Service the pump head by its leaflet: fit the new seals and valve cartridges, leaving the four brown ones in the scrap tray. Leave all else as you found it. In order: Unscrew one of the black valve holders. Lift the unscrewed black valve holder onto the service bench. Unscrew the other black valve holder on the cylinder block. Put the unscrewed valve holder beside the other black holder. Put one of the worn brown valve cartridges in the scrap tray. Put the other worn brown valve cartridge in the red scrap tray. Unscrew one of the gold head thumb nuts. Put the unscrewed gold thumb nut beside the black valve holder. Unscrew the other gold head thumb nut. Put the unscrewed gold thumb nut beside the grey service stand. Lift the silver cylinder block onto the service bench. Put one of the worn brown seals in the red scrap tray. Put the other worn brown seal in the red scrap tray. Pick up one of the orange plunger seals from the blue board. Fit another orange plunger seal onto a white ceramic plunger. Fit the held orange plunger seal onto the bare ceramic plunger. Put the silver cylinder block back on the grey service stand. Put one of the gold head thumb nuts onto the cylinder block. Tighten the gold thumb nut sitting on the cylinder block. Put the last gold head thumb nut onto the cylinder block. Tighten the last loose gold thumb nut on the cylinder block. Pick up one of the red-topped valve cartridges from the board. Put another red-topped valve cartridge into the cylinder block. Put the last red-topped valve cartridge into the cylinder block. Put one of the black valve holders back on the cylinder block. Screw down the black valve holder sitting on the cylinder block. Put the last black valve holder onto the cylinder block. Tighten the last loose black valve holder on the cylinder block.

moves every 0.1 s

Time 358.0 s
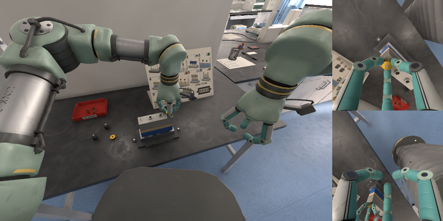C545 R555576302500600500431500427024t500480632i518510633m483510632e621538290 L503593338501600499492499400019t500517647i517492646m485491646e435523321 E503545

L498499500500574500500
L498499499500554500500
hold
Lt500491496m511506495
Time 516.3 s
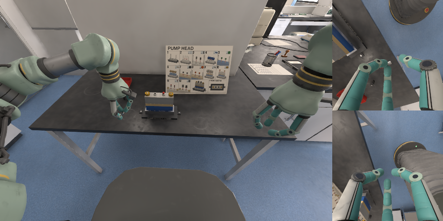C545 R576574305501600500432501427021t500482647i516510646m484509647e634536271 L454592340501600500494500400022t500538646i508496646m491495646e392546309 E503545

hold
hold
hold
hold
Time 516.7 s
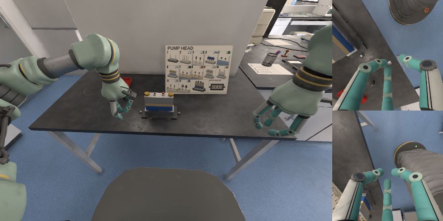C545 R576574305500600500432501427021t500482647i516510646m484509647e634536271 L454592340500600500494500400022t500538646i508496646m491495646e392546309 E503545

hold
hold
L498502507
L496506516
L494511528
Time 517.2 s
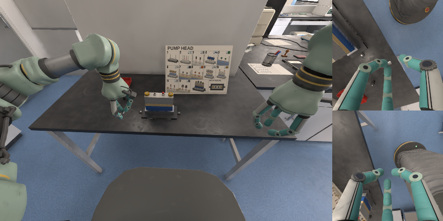C545 R576574305500600500432501427021t500482647i516510646m484509647e634536271 L453592342500600500494500400022t500538646i508496646m491495646e392546309 E503545

L493515536
L493518541
L493522542
Re499501502 L494526538e518528512
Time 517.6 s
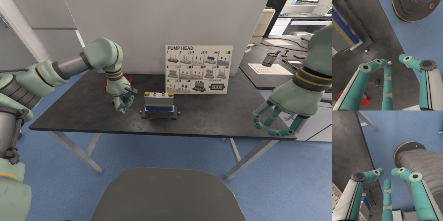C545 R576574305501600500432501427021t500482647i516510646m484509647e634536271 L451598354501600499494499400022t500538646i508496646m491495646e396551312 E503545

L495529532501499500500
L496533524
L497535517
L498536510
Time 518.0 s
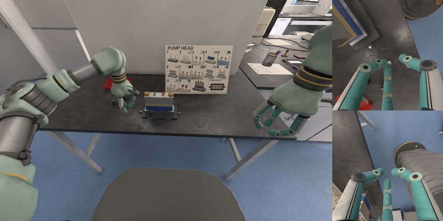C545 R576574305501600500432501427021t500482647i516510646m484509647e634536271 L450608363501600499495499400022t500538646i508496646m491495646e401560314 E503545

L499535505
L499530502
L499524500
L498517499
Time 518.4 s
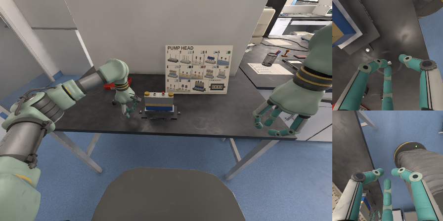C545 R576574305500600500432501427021t500482647i516510646m484509647e634536271 L450619365500600500495500400022t500538646i508496646m491495646e402567314 E503545

L499512499
L499509498
L499508499
hold
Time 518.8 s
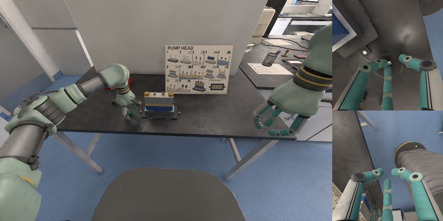C545 R576574305500600500432501427021t500482647i516510646m484509647e634536271 L450623365500600500495500400022t500538646i508496646m491495646e401570314 E503545

hold
hold
hold
L500500498
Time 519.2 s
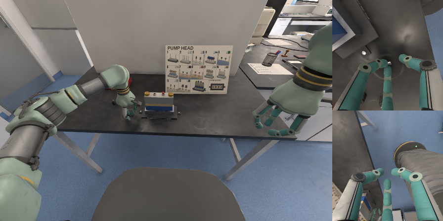C545 R576574305500600500432501427021t500482647i516510646m484509647e634536271 L449624365500600500495500400022t500538646i508496646m491495646e401571314 E503545

L500501499
hold
L499502499
Li495501498m503500499
hold
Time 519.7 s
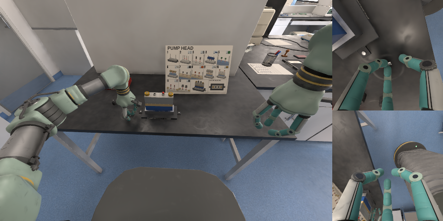C545 R576574305500600500432501427021t500482647i516510646m484509647e634536271 L449624365501600500495500400022t500538646i508497646m491495646e401571314 E503545

Li496501498
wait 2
Lt500498501i502499500m498499500
hold
Lt500497501
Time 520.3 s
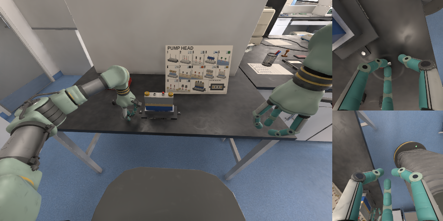C545 R576574305500600500432500427021t500482647i516510646m484509647e634536271 L449624365500600500495500400022t500536647i509497646m490495646e401571314 E503545

Lt500496500i501498500m498499500
Lt500495500i501498500m498499500
L500499499t500495500i501498500m499498500
Lt500495500i501498500m499498500
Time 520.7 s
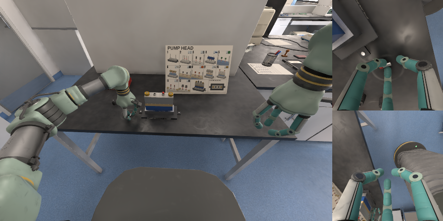C545 R576574305500600500432500427021t500482647i516510646m484509647e634536271 L449625365500600500495500400021t500530647i511495646m488493646e401571313 E503545

Lt500495499i502499500m498499500
Lm498499500
Li502499500
Lm498499500
Li501498500
Li501498500m498499500
Li502499500
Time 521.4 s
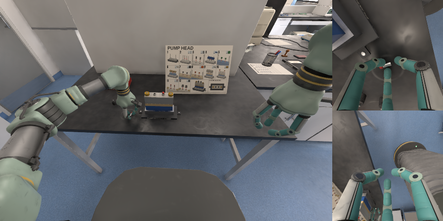C545 R576574305500600500432501427021t500482647i516510646m484509647e634536271 L450625365500600500495500400023t500526646i513492646m485491646e402571313 E503545

Li503499499m497498499
L500498499i503499500m497498500
L500495499i503498500m497498500
L499491499i504497501m496498501
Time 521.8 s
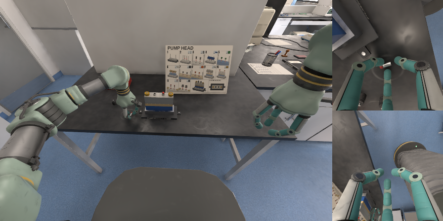C545 R576574305500600500432501427021t500482647i516510646m484509647e634536271 L450624365501600500495500400028t500526646i516491646m482489646e402571313 E503545

L499489499500506500500m496498501e503499502
L499488499500515500500i504498501m496498501e504501502
L500490500500531500500i504498500
L500492501500547500500i504498500m498499500
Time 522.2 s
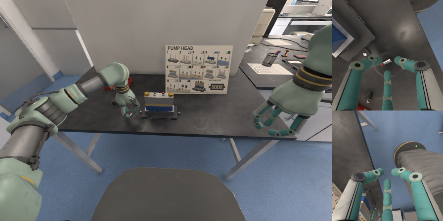C545 R576574305500600500432501427021t500482647i516510646m484509647e634536271 L450621365501600500475500403034t500526646i521488646m478487647e402571314 E503545

L500495502500559500500i503498500
L500497502500566500500e510517501
L500498503500569500500
L500499503500569500500
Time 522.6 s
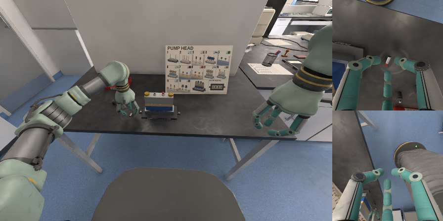C545 R576574305500600500432501427021t500482647i516510646m484509647e634536271 L450621366501600499423500436037t500526646i523487646m477487647e404575314 E503545

L500499503500569500500
L500499503500569500500e514517502
L500499502500570500500
L501498502501570500500e512512502
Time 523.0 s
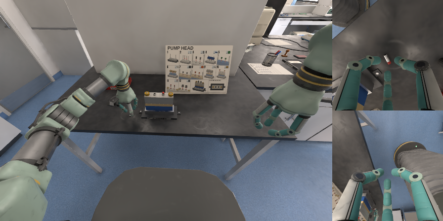C545 R576574305500600500432501427021t500482647i516510646m484509647e634536271 L450620368500600499402500518037t500526646i523487646m477487647e407580314 E503545

L500498502501570500500e507504502
L500497503501570500500
L499498503500570500500e506501502
L499498502500570500500e505499503
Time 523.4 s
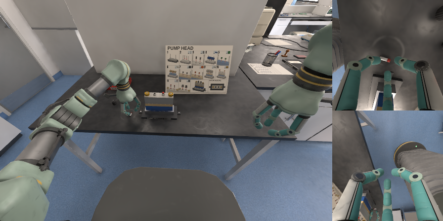C545 R576574305500600500432501427021t500482647i516510646m484509647e634536271 L450620369500600499442500582037t500526646i523487646m477487647e409581315 E503545

L499498502500569500500
L499498503500569500500e505499502
L500499502500558500500
L500498501501538500500
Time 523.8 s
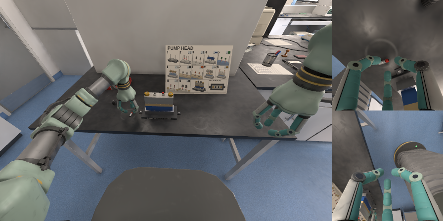C545 R576574305500600500432501427021t500482647i516510646m484509647e634536271 L450620370499600499503501600037t500526646i523487646m477487647e410581315 E503545

hold
hold
L499499499
hold
hold
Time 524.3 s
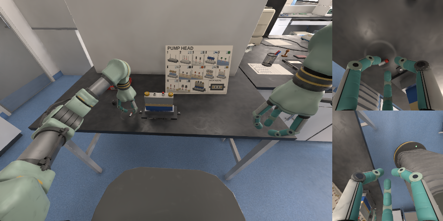C545 R576574305500600500432501427021t500482647i516510646m484509647e634536271 L450620370499600500520500598037t500526646i523487646m477487647e410581315 E503545

L499501498500501500500
L500504496
L500508496
L500510497
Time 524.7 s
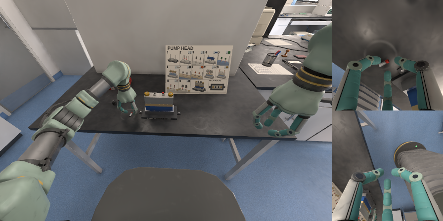C545 R576574305500600500432500427021t500482647i516510646m484509647e634536271 L450622370499600500520500598037t500526646i523487646m477487647e410582315 E503545

L499510498
L500508498
L500506498
L501504498
